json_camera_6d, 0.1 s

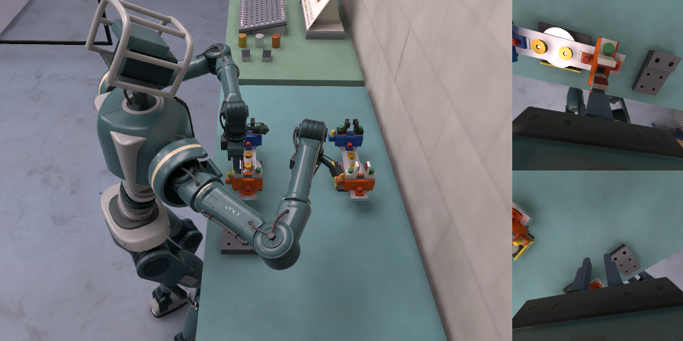R 132 56 1205, -2 71 70, -45 62 -64, 24. L -61 -16 1361, -2 71 71, 1 71 -71, 0. Base. Camera 1110, 2 -71 -70
{"right": {"position": [0.132, 0.056, 1.205], "rotation": [0.891, 0.334, -0.309, -0.454, 0.619, -0.641], "gripper": 0.024}, "left": {"position": [-0.061, -0.016, 1.361], "rotation": [1.000, 0.003, 0.023, 0.014, 0.706, -0.708], "gripper": 0.000}, "base": [0.000, 0.000, 0.000]}

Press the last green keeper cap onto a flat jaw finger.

{"right": {"position": [0.132, 0.056, 1.205], "rotation": [0.891, 0.334, -0.308, -0.454, 0.619, -0.641], "gripper": 0.024}, "left": {"position": [-0.062, -0.010, 1.368], "rotation": [1.000, 0.003, 0.023, 0.014, 0.705, -0.709], "gripper": 0.000}, "base": [0.000, 0.000, 0.000]}
